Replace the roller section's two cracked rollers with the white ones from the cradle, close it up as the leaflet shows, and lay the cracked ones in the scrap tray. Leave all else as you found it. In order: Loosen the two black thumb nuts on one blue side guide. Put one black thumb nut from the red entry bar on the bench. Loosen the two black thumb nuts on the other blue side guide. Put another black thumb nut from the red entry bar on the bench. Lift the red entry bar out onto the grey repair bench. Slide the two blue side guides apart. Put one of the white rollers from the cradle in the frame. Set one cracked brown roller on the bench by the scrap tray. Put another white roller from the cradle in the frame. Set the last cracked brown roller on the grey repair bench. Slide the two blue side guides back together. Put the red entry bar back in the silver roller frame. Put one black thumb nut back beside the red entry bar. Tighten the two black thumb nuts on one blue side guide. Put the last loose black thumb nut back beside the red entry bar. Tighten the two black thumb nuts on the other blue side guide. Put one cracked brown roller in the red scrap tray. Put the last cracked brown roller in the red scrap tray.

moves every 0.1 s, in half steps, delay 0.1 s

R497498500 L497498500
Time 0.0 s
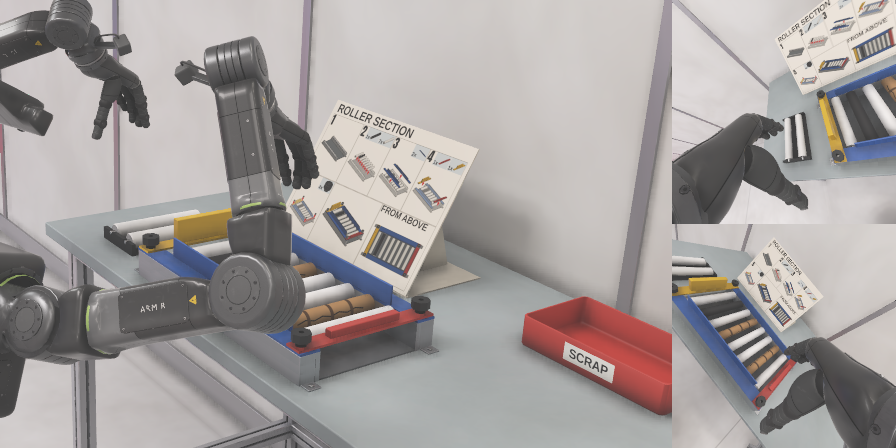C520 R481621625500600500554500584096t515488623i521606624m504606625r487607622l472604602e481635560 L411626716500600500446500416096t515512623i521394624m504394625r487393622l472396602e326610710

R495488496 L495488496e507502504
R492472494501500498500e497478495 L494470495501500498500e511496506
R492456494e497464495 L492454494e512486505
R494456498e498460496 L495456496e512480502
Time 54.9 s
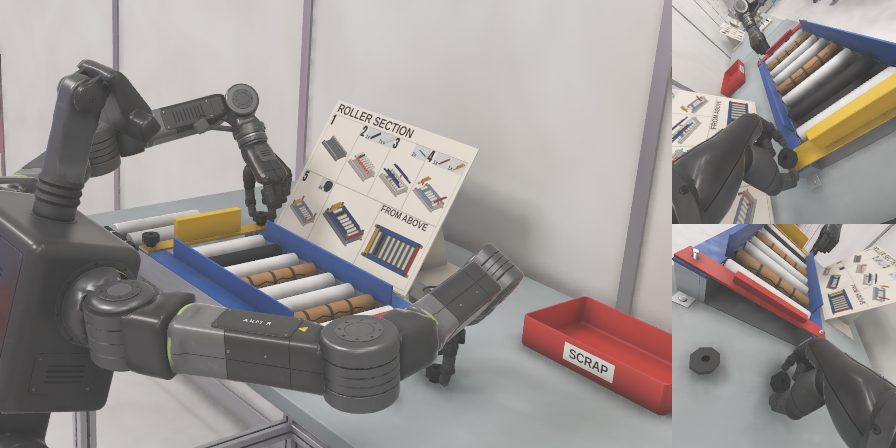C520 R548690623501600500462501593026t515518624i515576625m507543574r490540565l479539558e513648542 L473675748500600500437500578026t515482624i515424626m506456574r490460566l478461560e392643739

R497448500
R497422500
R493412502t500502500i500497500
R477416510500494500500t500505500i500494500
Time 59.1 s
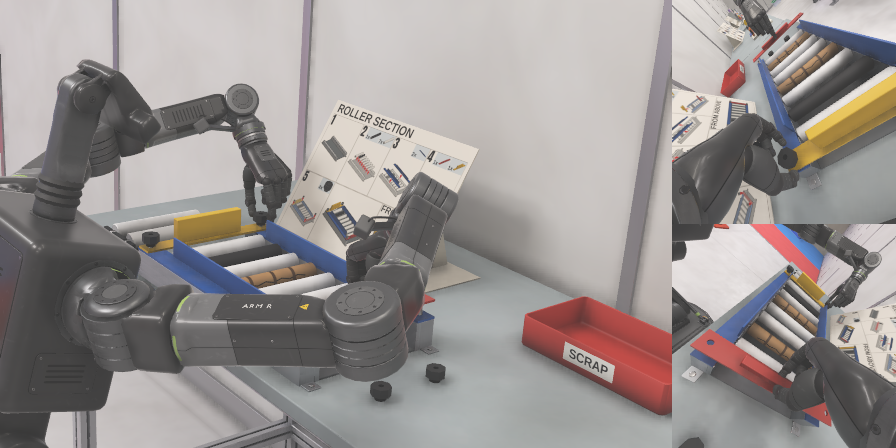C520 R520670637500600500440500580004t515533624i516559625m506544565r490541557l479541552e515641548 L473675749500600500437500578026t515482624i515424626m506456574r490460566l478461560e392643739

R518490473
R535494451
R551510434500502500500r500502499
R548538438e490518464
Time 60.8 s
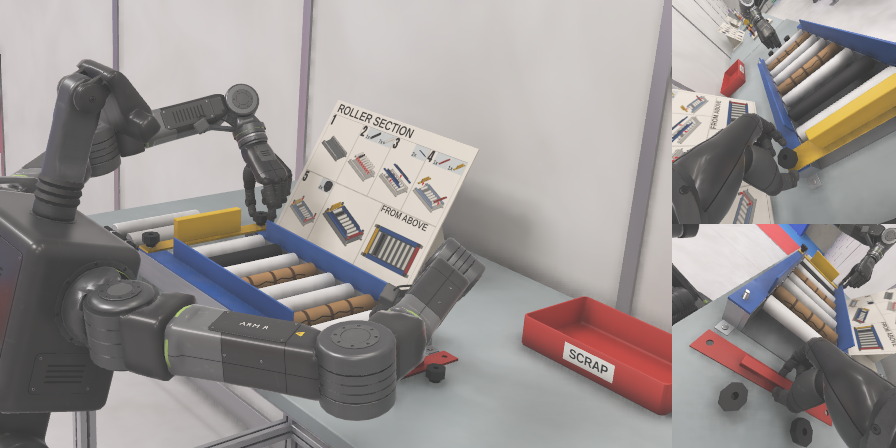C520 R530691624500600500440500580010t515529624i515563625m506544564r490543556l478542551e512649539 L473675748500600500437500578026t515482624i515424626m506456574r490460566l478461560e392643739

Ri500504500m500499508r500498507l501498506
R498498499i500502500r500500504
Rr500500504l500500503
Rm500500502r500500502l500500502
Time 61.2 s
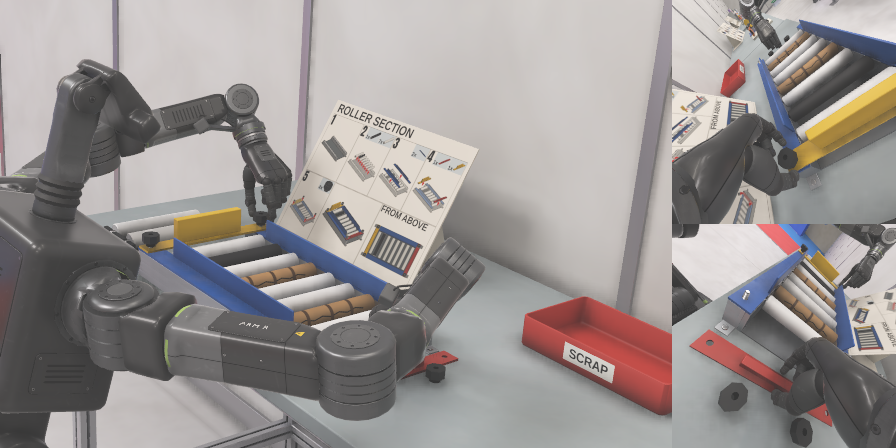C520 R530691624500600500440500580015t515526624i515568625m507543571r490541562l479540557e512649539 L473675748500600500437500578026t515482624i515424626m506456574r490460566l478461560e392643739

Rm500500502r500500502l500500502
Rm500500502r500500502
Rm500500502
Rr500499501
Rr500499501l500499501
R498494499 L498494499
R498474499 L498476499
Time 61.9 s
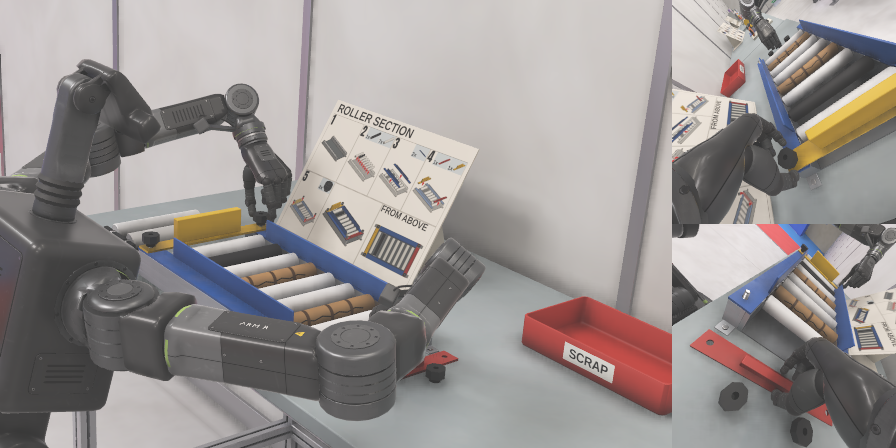C520 R530691624500600500440500580015t514525624i515568625m507543574r490540566l478539559e512649539 L473675749500600500437500578026t515482624i515424626m506456574r490460566l478461560e392643739

R497448500 L497454498t500498500i500504499
R497422500 L499434489500494500500t500493500i500509499
R497410500500502500500e503468515 L500430474500488500500t500489500i500512500
R499406502500504500500e502464517 L502446451500478500500t500499500i500501500e476472502
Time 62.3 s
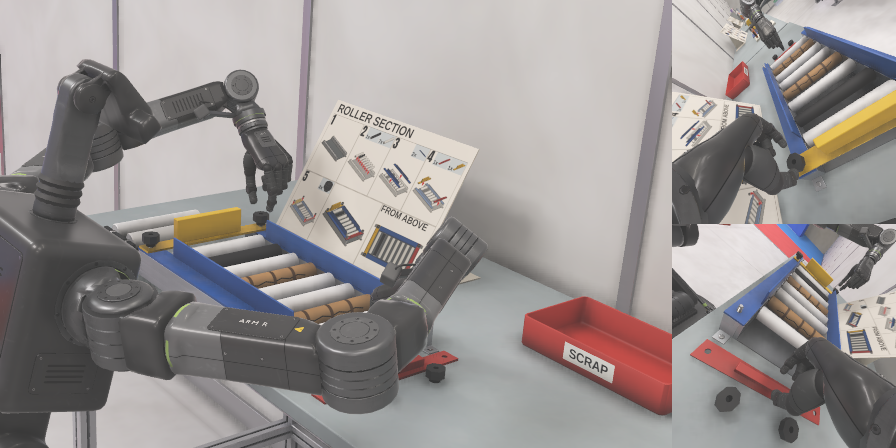C520 R530680624500600500440500580015t515525624i515568625m507543574r490540566l478539560e512647539 L473666747500600500435500576020t515478624i515429625m506456574r490460566l478461560e393640738

R497412508500510500500t501503500i500497500 L502472428500470500500t500495499i501505499m500500499r500500499l501500498
R497432520500520500500 L503490414500464500500t500499500i500503500m499500500r500500501l501500500
R498462529500532500500t501508498i501492498m500501498r500500498l501501498 L503498411500462500500i500503500m500500501
R499482534500538500500t500501500i500499500m500501500r500501500l501500500 L506500411500462500500t499498501i499502501m500500501r500500501
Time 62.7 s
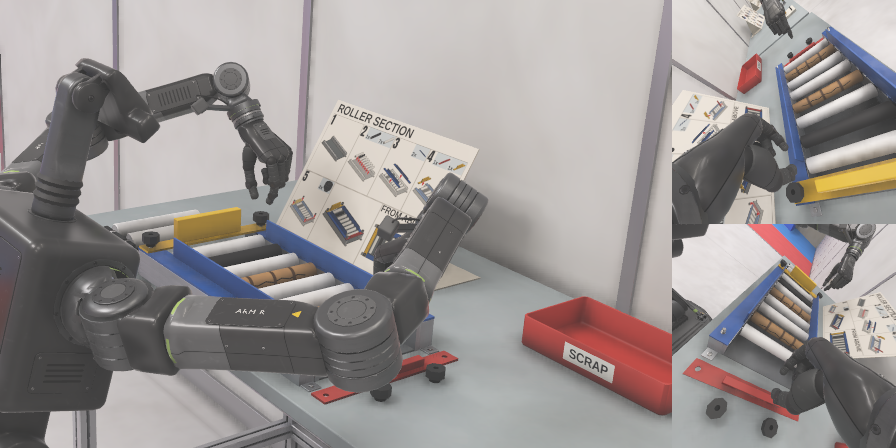C520 R530666626500600500448500586012t515528624i515566625m507543574r490540566l478539560e512641542 L474661734500600501421500562012t516473624i516435625m506457574r490460566l479461559e386636739

R497492536500540500500t500504499i500495499r500500499l501500499 L506498411498462499500t500499500i500502500e476478499
R497496536500540500500t499498501i499502501r500500501l500500501 L506496411498462499500t500493498i501508498m500500498r500500498l500500498
R497498536500540500500t500502500i500498500 L505496412498462499500t500498500i500502500m500500499r499500500l500500499
R497498536501540498500t500507498i501493498m500500498r500500498l500501498 L506498411500462500500i500499500
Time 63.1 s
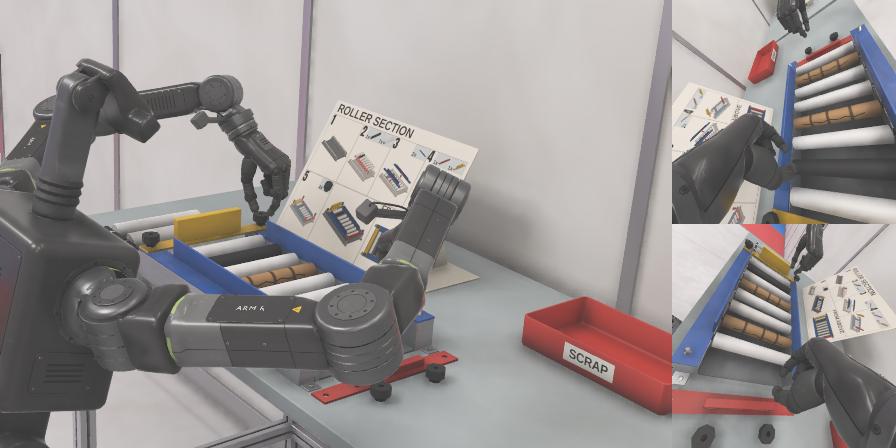C520 R530664634499600500473500596008t515530624i515562625m507544574r490540566l479539559e512639543 L476661717500600501408500540006t515469623i516440625m506457574r490460565l479461559e380632739

R496498538501540498500t500499500i500501500m499500501r500500501l500500501e501482508 L506498411500462500500i499496501m500500501r500500501l500500501
R497498536501540498500t500498501l500500501 L506498411500462500500e520454480
R497496536500540500500r500500501 L505498412498460499500e526452477
R497496536500540500500 L506496411498460499500e532446472
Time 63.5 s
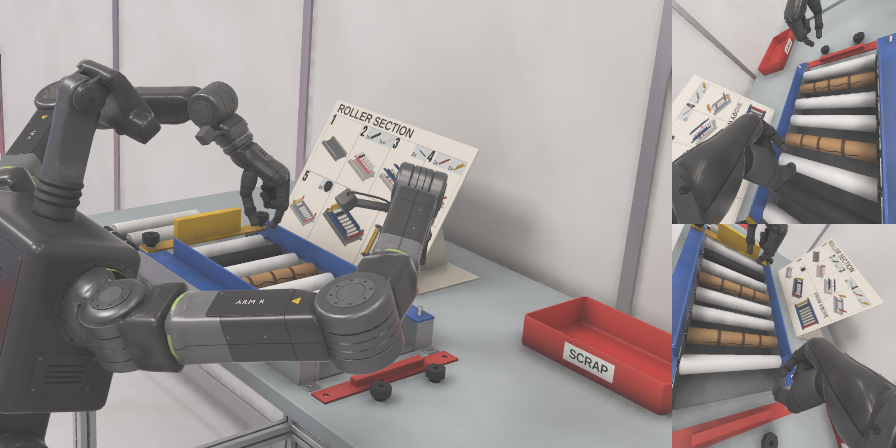C520 R530665641500600500500500600007t515531624i516562625m506544574r490540566l479539560e512636544 L477661700500600501401500516008t515470624i515437625m506457574r490460566l479461560e382625737

R497498536500540500500 L505498412497460500500e543446465
R498498539501540498500 L506498411500462500500
R497498536501542498500 L505498412500462500500
R496496538501542498500 L506498411500462500500
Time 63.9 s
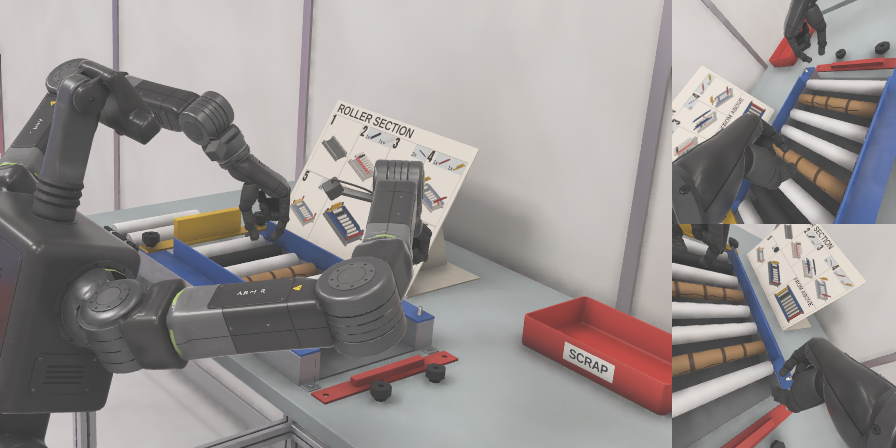C520 R530665648500600500526500596009t515530625i515563625m506544575r490540566l479539560e513633548 L478661682500600500401500490009t515470624i515437625m506457574r490460566l479461560e389615730

R497496536500540500500 L505496412500460500500
R496498538500540500500 L506498411500460500500e566442422
R496498538500540500500 L506496414500462500500
R496498538501540498500 L506498414498462499500
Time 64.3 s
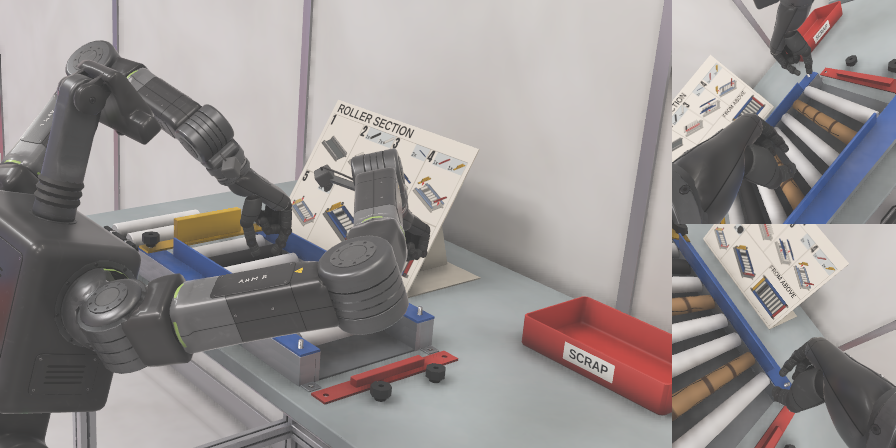C520 R530664656499600500554500584009t515530625i515563625m506544575r490540566l479539560e513627557 L480661663500600501408500462009t515470624i515437625m506457574r490460566l479461560e404601713

R496498538501540498500e496472550 L503500414498462499500
R496500538500540500500e494470554 L503512424500468500500
R497502536500538500500 L502524438500474500500
R496512528498530499500 L501532463500484500500
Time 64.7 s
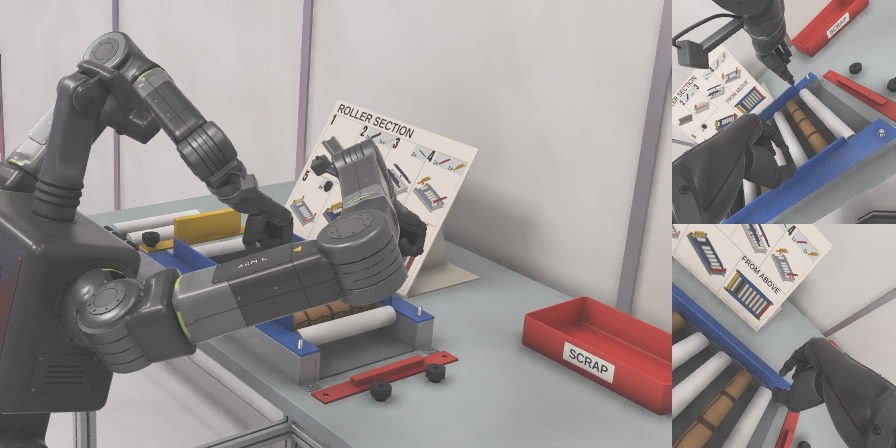C520 R530665662499600500572500569009t515530625i515563625m506544575r490540566l479539560e513623564 L481662650500600500417500444009t515470624i515437625m506457574r490460566l479461560e413596700

R497520518498518499500 L499532484
R497516508500508500500 L498520499
R498506503
hold
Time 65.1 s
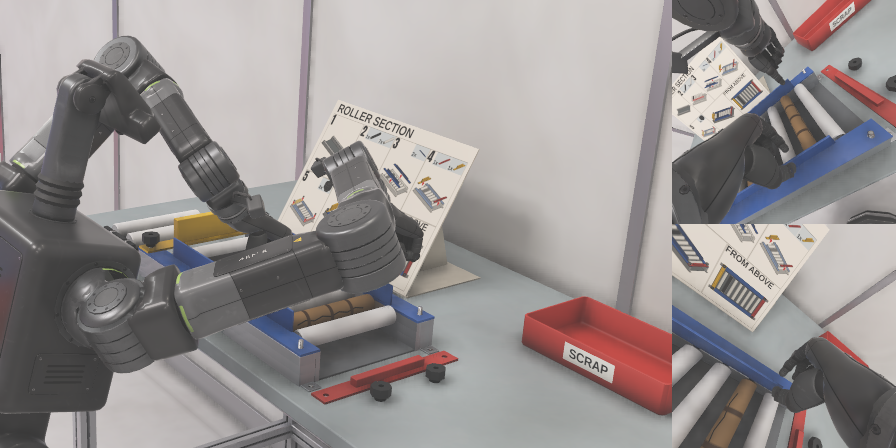C520 R530668666499600500580500560009t515530625i515563625m506544575r490540566l479539560e512621571 L481668646500600500420500440009t515470624i515437625m506457574r490460566l479461560e418597694

hold
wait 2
R496498502 L496498502
hold
hold
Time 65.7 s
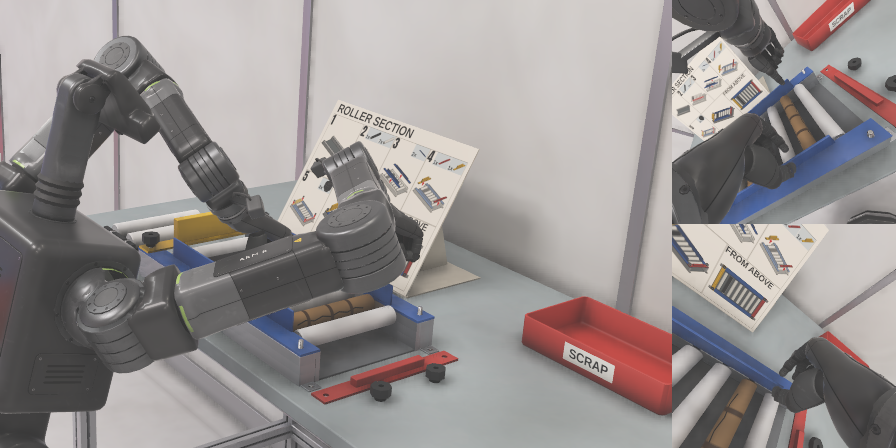C520 R530668665499600500580500560009t515530625i515563625m506544575r490540566l479539560e512622571 L481668646500600500420500440009t515470624i515437625m506457574r490460566l479461560e418597694

hold
R497514500498500499500 L497514500
R497530500t500503500i500499501 L498532499498500499500t500497500i500502500e511508496
R497540500t500504499i500499500l500500499 L498540499t500496499i500503499
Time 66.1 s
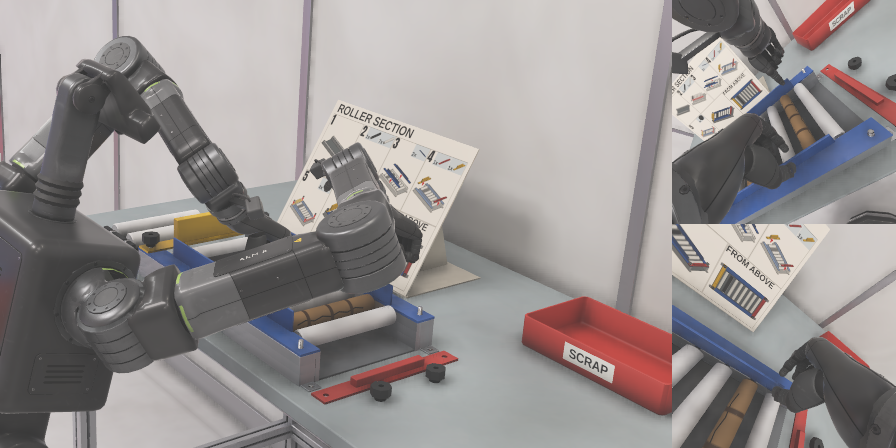C520 R530670666500600500580500560009t515530625i515563625m506544575r490540566l479539560e512622571 L481670646500600500420500440008t515470624i515437625m506457574r490460566l479461560e418597694

R497530500t501509498i501494498m500500498r500500499l500500498 L500532500t501491498i501508498m500500498r500499498l500500498
R497516500t500502499i500497499m500500499r499500500l500500499 L497516500t500499500i500501500m500500499r500499500l501500500
R497504500t500505499i500494499m500500499r500500499 Lt500495499i500504499m500500499r500500499l500500499
Rt500508498i501491498m500500497r500500497l501500498 Lt500492498i501507498m500500497r500500497l500499498
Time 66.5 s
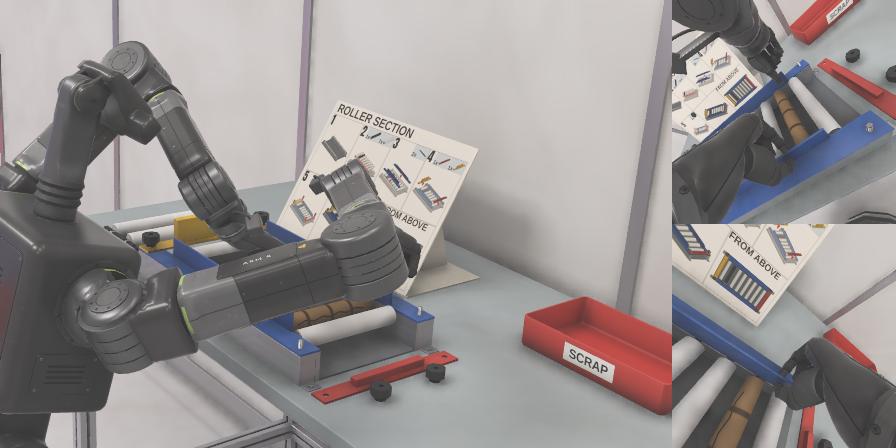C520 R530675666500600500580500560000t516536623i516559624m506544573r490540565l478539559e514625571 L481675646500600500420500440001t516464624i516441625m506457573r490459565l479461559e420599694

Rt500498501i500502501m500500501r500500501l501500501 L497498500t500499501i500501501m500500501r500500501l500500501
Rt499498501i499504501 Lt500500502i500499502
Rt500499500i499500500m500500502r500500502l500500501 Lt500501500i500498500r500500502l500500502
Rt501508497i501492497m500500497r500501498l500500498 Lt501490497i502509497m500500498r500500498l500500498
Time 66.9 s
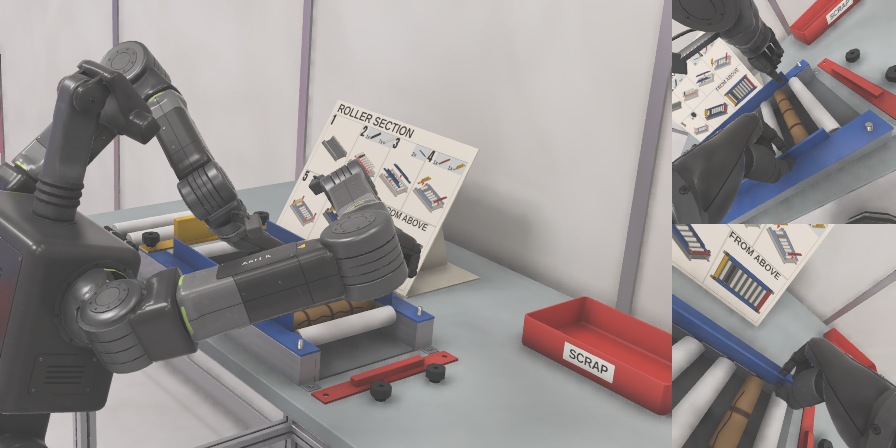C520 R530676666500600500580500560000t515536624i516558625m506544574r490540566l479539559e514625571 L481675646500600500420500440000t515462625i516443625m506457574r490459566l479461560e420599694

Rt501512496i502487496r500500497 Lt501485495i502514495m500500497r500500497l501500497
Rt500496501i500502501m500500501r500500501l500500501 Lr500500497l501499497
Rt500500501i500501500m500499502r500500501l500500501 Lm500500497r500500497l501499497
Rt501506498i501496498m500500499r500501499l500500499 Lm500500497r500500497
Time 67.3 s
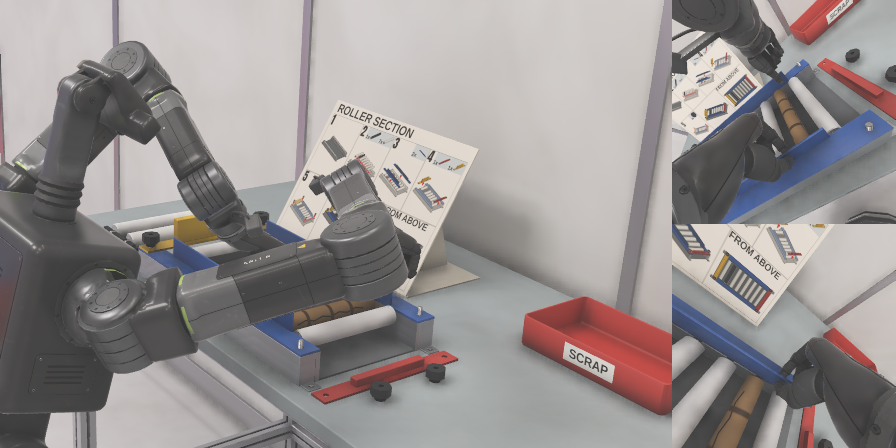C520 R530675666500600500580500560000t515538623i516555624m506544573r490540565l479539558e514625571 L481675646500600500420500440000t515460624i516446625m506457571r490460563l479460557e420599694

R497496500t501512496i502490496m500500497r500500497 Lm500500497r500500497l500500498
R496486502497500498500r500500497l501501497 L496488502498500499500m500500497r500500497l500500498
R495474504496500495500i501491497m500500497r500500497 L495480504495500496500
R496466505495500494500m500500497r500500497l501501498e489474514 L493472502494500495500m500500497r500499497l500499498
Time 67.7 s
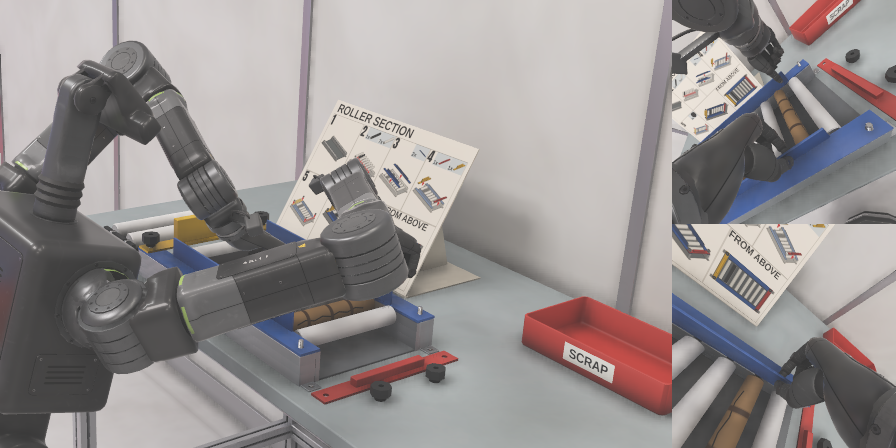C520 R530675666500600499580501560000t516540623i517554624m506544571r490540562l479540556e514624572 L481675646500600499420500440000t515460624i516446625m506456567r490460559l479460554e420599694

R499468507494498495500m500500497l500500498e491478515 L490472500494502495500
R510476513495494496500m500500497r500500497l500500498 L483478492495504496500m500500497l500499498
R519488518498492499500i502491497m500500497l500500498 L478490486498508499500m500499498r499499499
R525500520500490500500 L476498482500510500500
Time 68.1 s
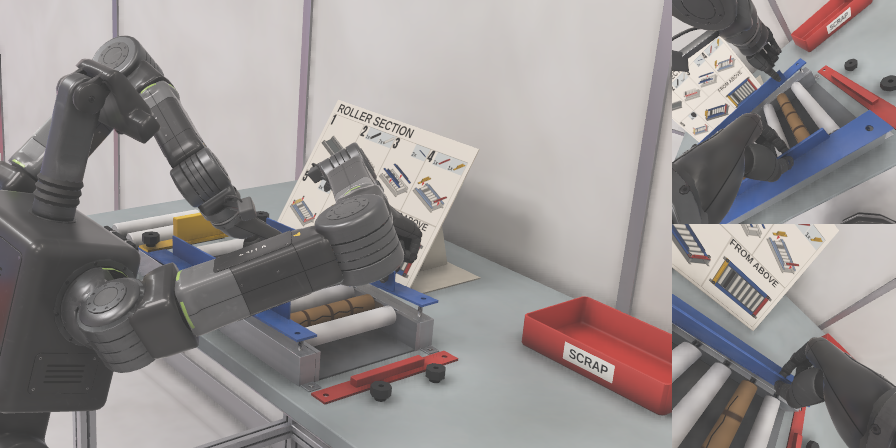C520 R531670667504600496578500562000t515540623i516554624m506544567r490540559l479540554e512621574 L479671646503600495419500441000t515460624i516446625m507456564r491459557l479459552e417597697

R522504517502492501500m500500497r500501498l500501498 L479502484502508501500
R513510510504494501500 L486508489503504502500m500499499r500499499
R503516502506498502500 L492516494505502504500
R500522497505500504500t501511496i501490496m500501499r499501499l500501499 L498520496505502504500
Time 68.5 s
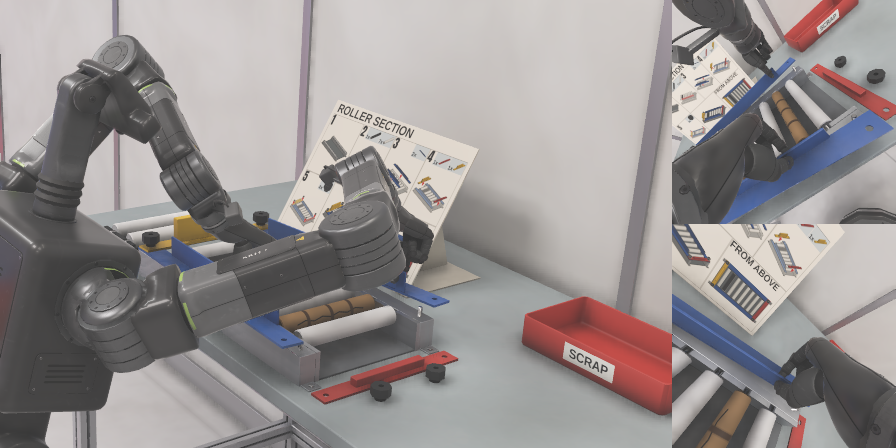C520 R535672670503600497575500566000t516540623i517554624m506544564r490541557l478541552e513623576 L476672643502600497417500445000t515460624i516446625m507455563r490458556l478459551e417597696

R500520497505500504500 L500518497506500502500
R498512499503500502500
hold
L497498500
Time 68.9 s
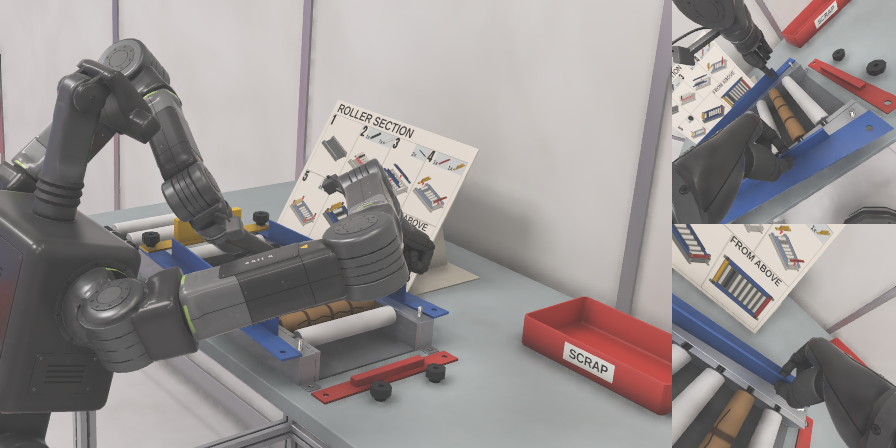C520 R535675670501600500575500566000t516540623i517554624m506545563r490542556l478542551e514626574 L477675643500600500417500445000t515460624i516446625m507454563r490457556l478459551e419598693

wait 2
Rt501505498i501495498 Lt501494498i501506498
Rt499500500i500499500 Lt500499500i500500501
Rt500499500i500501500 Lt500501500i500499500
Rt500498500i500502500 Lt500502500i500498500
Rt500498500i500502500 Lt500502500i500498499
Rt500497500i499503500 Lt500503500i499497500
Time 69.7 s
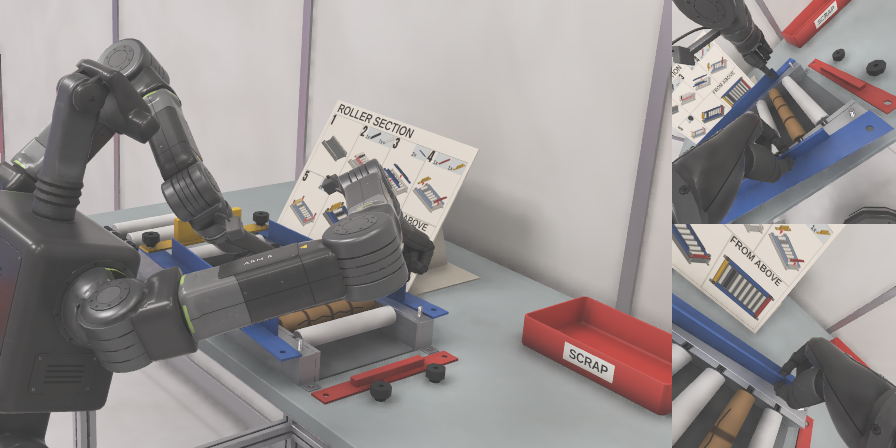C520 R535676670500600500575500566000t516538623i517556624m506545563r490542556l478542551e514626574 L477675643500600500417500445000t515462624i516444625m507454563r490457556l478459551e419598693

Rt500497500i499504500 Lt500507500i499493500m500502503r500500503l500500502
Rt500496500i499504500m500500503r500500502l500500502 L497498500t500507500m500501503r500501504l500501503
Rt500495501i499504501m500499506r500499506l501498505 Lm500500506r500502507l500502506
Ri499504501m500499504r500500505l501497505 Lm500500504
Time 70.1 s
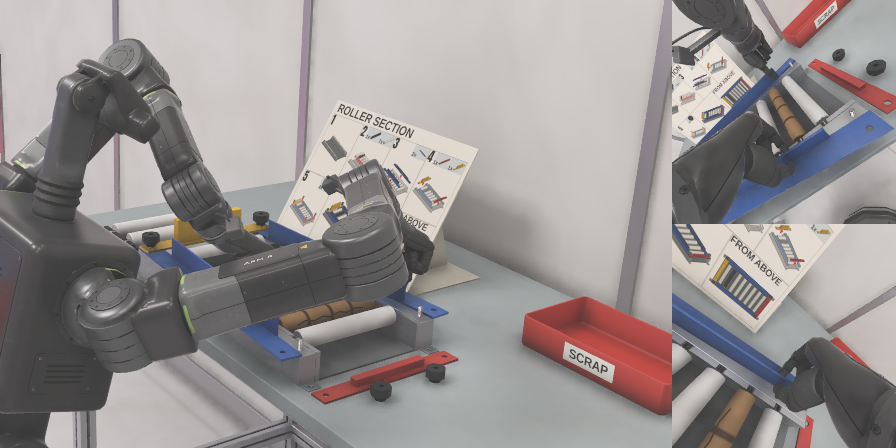C520 R535676670500600500575500566004t515534623i516560624m506545565r490542557l478542552e514626574 L477675643500600500416500445007t515468624i516438625m507456565r490458559l478459553e419598694

Rm500499506r500499503l501498505 Lm500502505r500500503l500500503
Rt500498500m500499505r500500502l500500503 Lm500502504r500500502l501500502
R497486500m500500505r500500502l500500502 L497484500m500500505r500500502
R497468500r500500502l500500502 L497462500
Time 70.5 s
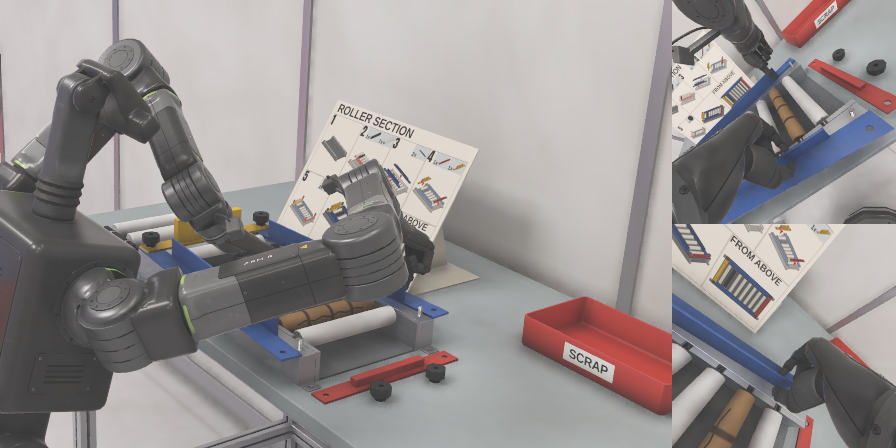C520 R535676670500600500575500566008t515530624i515564625m506543572r490541562l478540558e514626574 L477675643500600500416500445008t515470624i515436625m507458571r490459564l478460558e419598694

R493450499500494500500t500495500i500505500m500500502r500500502 L494438508500504500500t500507500i499494500r500500502l500500501
R485444496500484500500t500489500i500511500r500500502e493482489 L487426523500508500500t500512500i499488500l500500501e469504544
R481454492500474500500i500511500e495488481 L478434548500518500500e454516576
R477472490500468500500r500499501 L464464579500528500500i500493500e433532603
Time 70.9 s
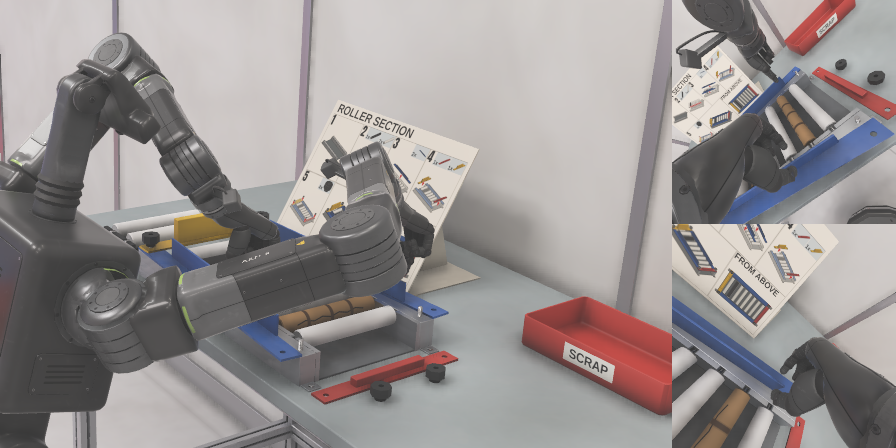C520 R534667669500600500571500570019t515523624i515570625m506543574r490541565l478539559e513624573 L475664645500600500415500448020t515478624i515429625m507456574r490459566l479461559e415596697

R475486490500466500500t500497500r500499501 L456486600500538500500e411544618
R473496489500464500500 L452500607500540500500e398560618
R473496489500464500500 L452498607500540500500e391566605
R471498488500464500500 L452500607500540500500e385576593
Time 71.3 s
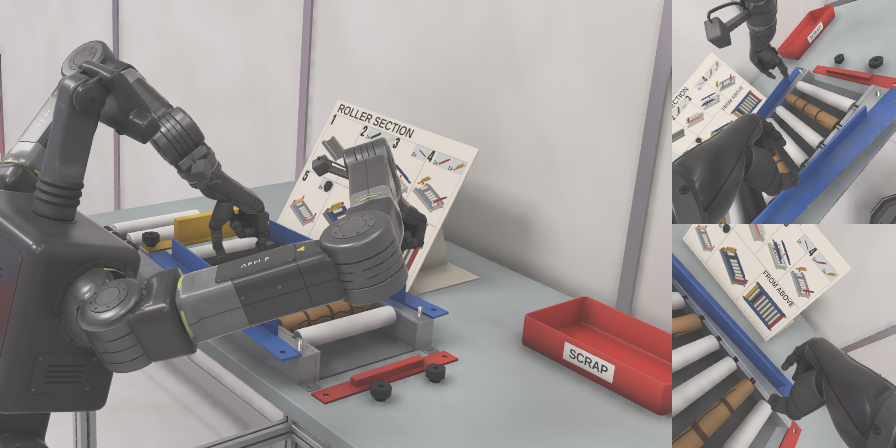C520 R529665667501600500553500585026t515519624i515575625m506543574r490540566l478539559e513624568 L468661664500600500405500470026t515482624i515424625m507456574r490459566l479461559e399604718

R471496488500464500500 L454496606500542500500e382580578
R471498488500464500500 L452498607500542500500
R474500488499464502500 L452498607500542500500
R474496488500464503500 L452498607500542500500
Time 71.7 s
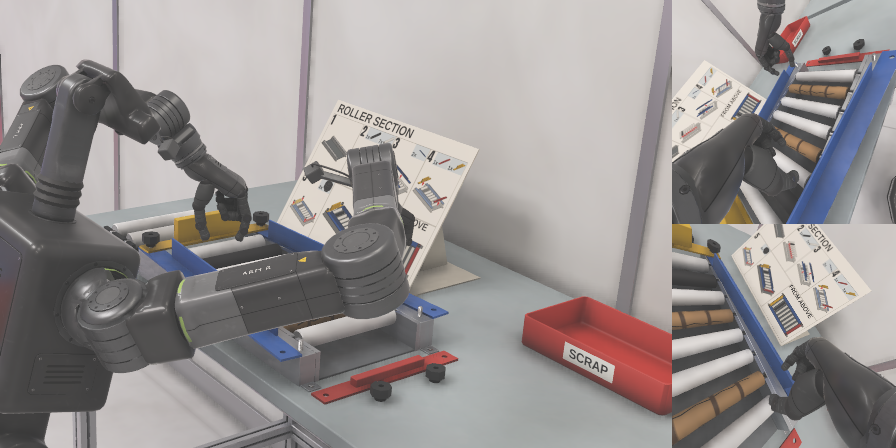C520 R524665665501600500531500595026t515519624i515575625m506543574r490540566l478539559e514628565 L459661685500600499400500497026t515482624i515424625m507456574r490459566l479461559e377619735

R474498488500464503500 L454498606502542501500
R473498486500464500500 L452498607502542501500e421554507
R473498486500464500500 L452500607502542501500
R473498486500464500500 L454498606500542500500
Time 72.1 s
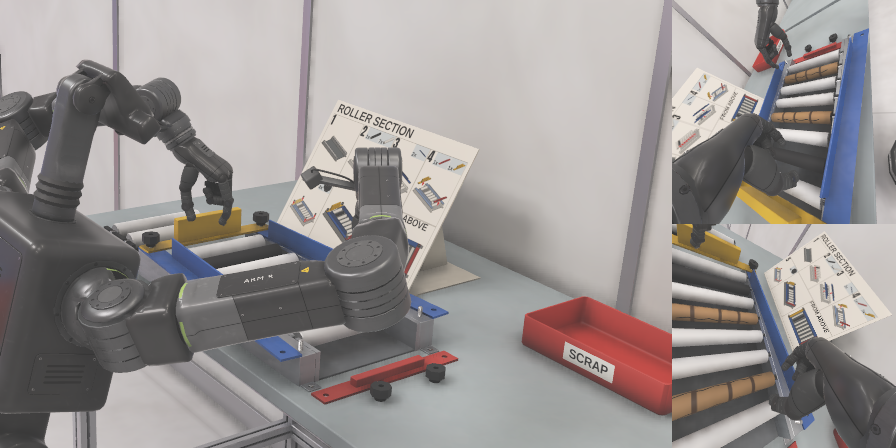C520 R519665663501600500504500600026t515519624i515575625m506543574r490540566l478539559e515632562 L449661709500600499404500528026t515482624i515424625m507456574r490459566l479461559e355635739

R475498486500464500500e503510500 L455498607500542500500
R474498488500464500500e502506501 L455498607501542498500
R475498486499464502500 L454498606503542500500
R473498486499464502500 L454498606503542500500
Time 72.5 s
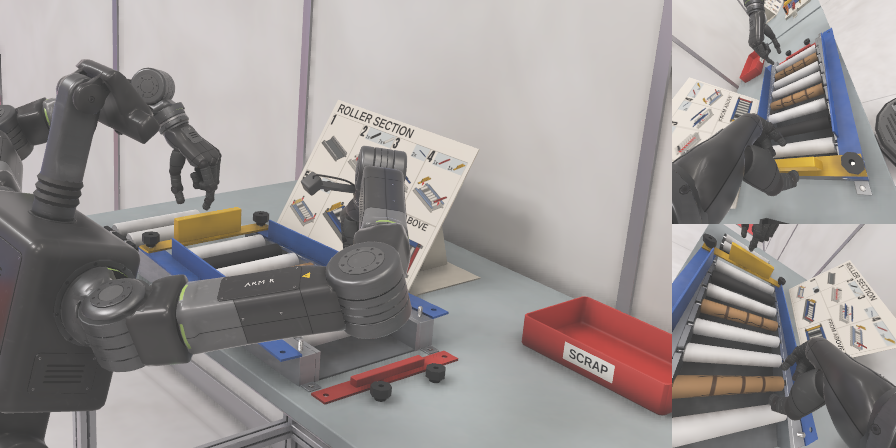C520 R514665661501600500483500598026t515519624i515575625m506543574r490540566l478539559e516633562 L442661727500600499413501550026t515482624i515424625m507456574r490459566l479461559e350640739

R474498488499464502500 L456498605502542501500
R474498488500464500500 L456498605502542501500
R475502486502464501500 L459510595502538501500e535498507
R474506485502464501500 L466530577502530501500e526500505
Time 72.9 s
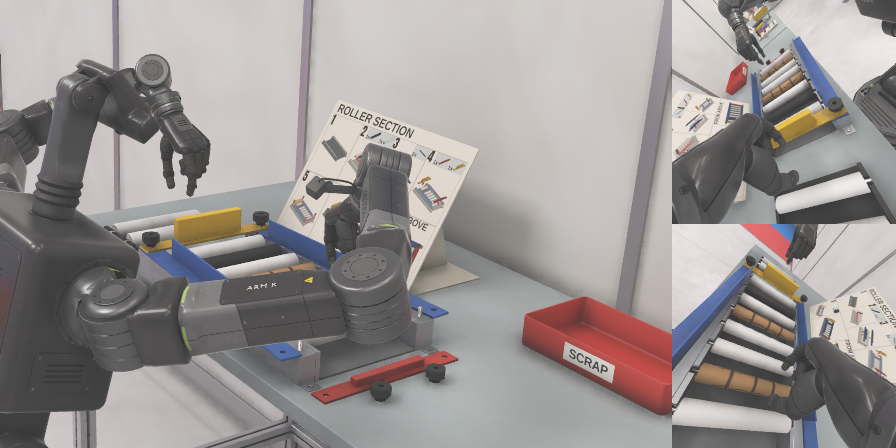C520 R509665659501600500459500591026t515519624i515575625m506543574r490540566l478539559e517635563 L433662748501600499430501572026t515482624i515424625m507456574r490459566l479461559e353642740

R475518486500468500500 L477558553502522501500
R480536490499474502500 L489578524
R488544493499482502500 L496578505
R494544495 L500562497
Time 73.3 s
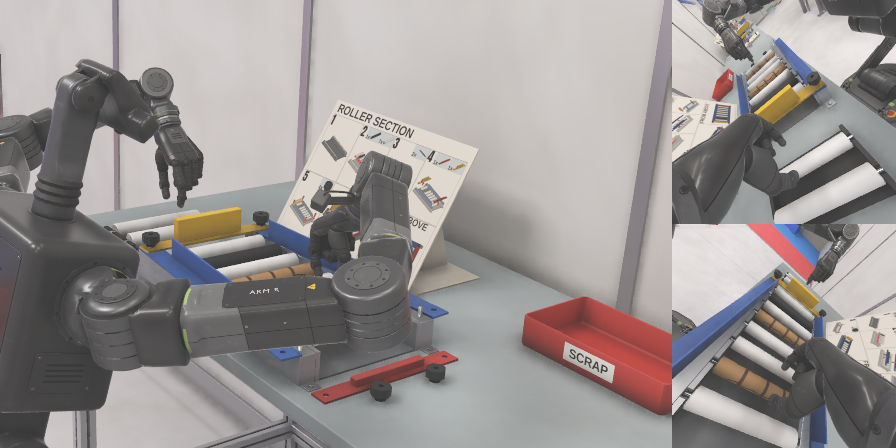C520 R505670657500600500442500581026t515519624i515575625m506543574r490540566l478539559e517639564 L429674758500600499440501580026t515482624i515424625m507456574r490459566l479461559e355644741

R498528496e501508498 L501536496
R498514496 L501514496
hold
R500498497
